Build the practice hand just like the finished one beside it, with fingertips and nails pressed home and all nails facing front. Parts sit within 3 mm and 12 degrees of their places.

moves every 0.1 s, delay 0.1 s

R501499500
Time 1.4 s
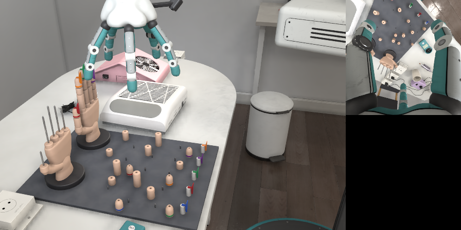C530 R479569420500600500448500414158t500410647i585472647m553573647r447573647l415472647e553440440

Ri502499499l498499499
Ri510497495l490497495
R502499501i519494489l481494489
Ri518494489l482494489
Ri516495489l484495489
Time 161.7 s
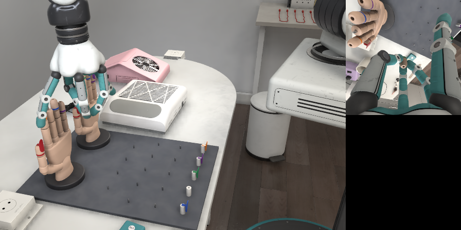C530 R452590415504600496577494436010t500486645i595469643m508510646r492510646l410471645e541486439

R471483513502482502500
R470485514501483502500
R470487514501483503500
R472493513501486503500
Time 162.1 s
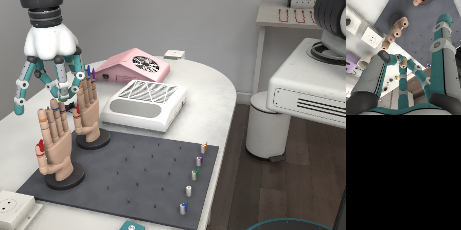C530 R438584421502600499591497459010t500486645i595469643m508510646r492510646l410471645e534492440

R476500511500491502500
R484507507500495501500
R494510503t500525481m482481481r517480481
R500507501
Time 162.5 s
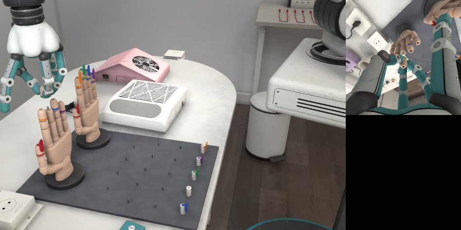C530 R429585425501600500596499471010t500486645i595469643m508510646r492510646l410471645e528500441

hold
hold
hold
R503502500
R504505499
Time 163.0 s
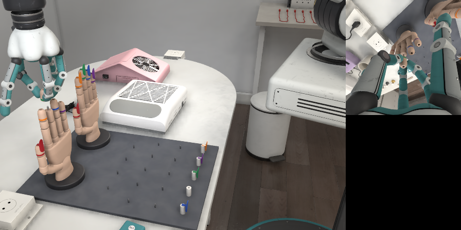C530 R429587425500600500596500471010t500486645i595469643m508510646r492510646l410471645e527501441

R504507498
R503507499
R502507500
R501505501
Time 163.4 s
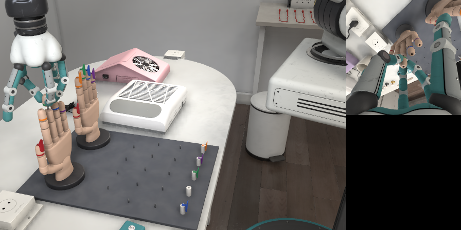C530 R430590424500600500596500471010t500486645i595469643m508510646r492510646l410471645e527501441

R501503500
hold
hold
R500502501498500497500
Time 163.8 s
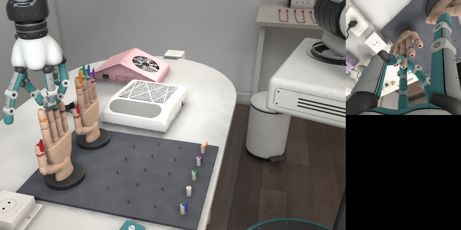C530 R430591424500600500596500471010t500487645i595469643m508510646r492510646l410471645e527502441

R500503502496500494500
R499505502496500494500
R500505502496500495500
R501507501498500496500t500524483m481481481r518479480
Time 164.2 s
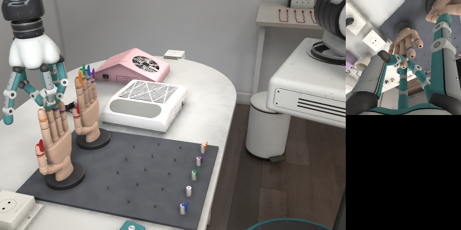C530 R429592425507600496595493471010t500487644i595469643m508510646r492510646l410471645e524506442

R501508501
R501507501
hold
R501506501
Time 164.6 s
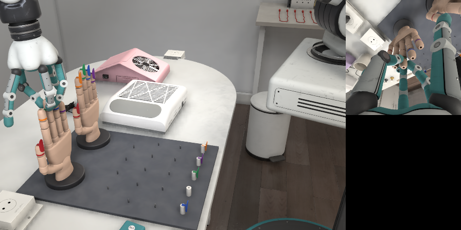C530 R429593425510599494595489471010t500487644i595469643m508510646r492510646l410471645e522510442

hold
hold
Rt500518488i504499498m485485486r515484485
R502505501t500506497i501500499m495494496r505494496
R502504500t500499500i499500500m500500501r500500501
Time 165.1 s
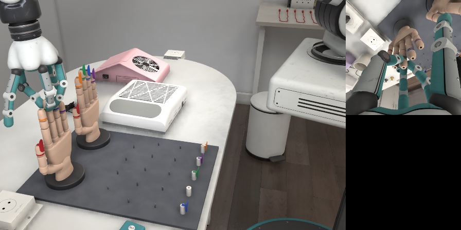C530 R429593425510599494595489471010t500487644i596469642m508511646r492511646l410471645e522510442

Rm500501500r499500500
Rt500499500i497501502
Ri499500501m500500499r500500499
Rt500496500i501500500m502503499r498503499l496499498
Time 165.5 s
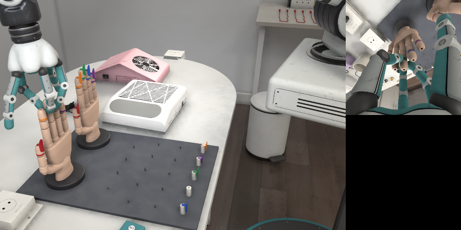C530 R429594425510599494595488471014t500485645i594470644m509513646r491512646l410471645e522510442

Rt500491501i509497494m505507500r495508500l490497494
Rt500489501i513496491m506508500r495509500l487496492
Rt500494501i509497494m504505501r496506501l487496492
Rt500499501i511496491l490497493
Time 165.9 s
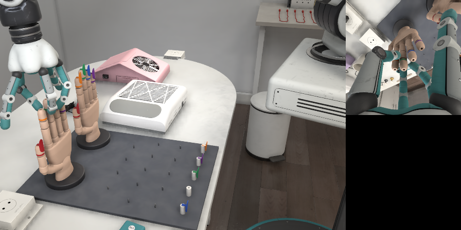C530 R429594425510599494595489471031t500475646i602467638m513519646r486519646l400467639e522510442

Rl492497494
Rl492498494
Ri504499497
Rl497499497
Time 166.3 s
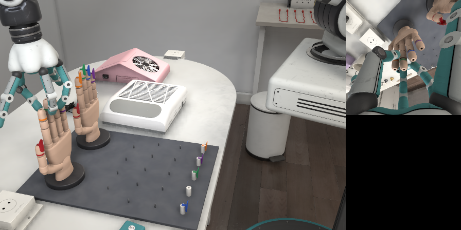C530 R429594425510599494595489471033t500476647i611464631m515520647r485520647l389464631e522510442

hold
hold
Rt500493502i502499498m504505502r496505502
Rt500474506m515521506r485520506
Rt500456505m527537504r474537504
